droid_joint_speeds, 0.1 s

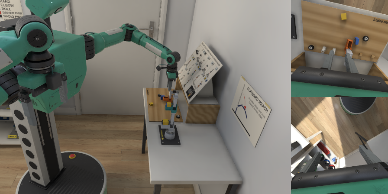R joints 136 69 -96 116 -58 115 -127, 399 -359 525, 1 -1 -100, 0 100 -1, 110. L joints 90 83 -102 98 88 -78 41, 494 569 156, 0 0 -100, -44 90 0, 33. Torso joints 588. Base. Camera 822 -742 903, -30 79 -53, 92 39 6

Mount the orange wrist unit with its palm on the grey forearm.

[0.00, 0.00, 0.00, 0.00, 0.00, 0.00, 0.00, 0.00, -0.14, 0.01, 0.00, -0.37, 0.06, 0.15, -0.38, 0.70, 0.000, 0.000, 0.000, 0.00]
